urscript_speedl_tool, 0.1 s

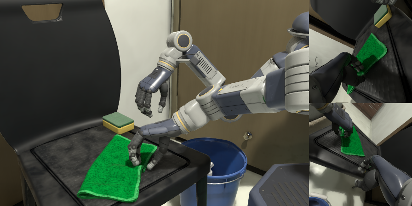R 2 400 895, 0 100 0, -78 0 -63, 29, tips 14 25 124, 21 70 126, 4 69 125, -13 70 122, -27 71 110. L -25 443 667, -32 91 -25, 92 24 -31, 18, tips 15 -30 125, 21 -64 125, 4 -64 125, -13 -63 121, -28 -66 109. Camera 904, 0 38 92, 100 0 0

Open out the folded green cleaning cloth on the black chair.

speedl(in_tool([0.000, 0.000, 0.000, 0.00, 0.00, 0.00]), a=5) # right
rq_move(177) # right
set_thumb([0.000, 0.000, 0.000]) # right
set_index([0.000, 0.000, 0.000]) # right
set_middle([0.000, 0.000, 0.000]) # right
set_ring([0.000, 0.000, 0.000]) # right
set_little([0.000, 0.000, 0.000]) # right
speedl(in_tool([0.000, -0.030, 0.005, 0.00, 0.00, 0.00]), a=5) # left
rq_move(206) # left
set_thumb([0.000, 0.000, 0.000]) # left
set_index([0.000, 0.000, 0.000]) # left
set_middle([0.000, 0.000, 0.000]) # left
set_ring([0.000, 0.000, 0.000]) # left
set_little([0.000, 0.000, 0.000]) # left
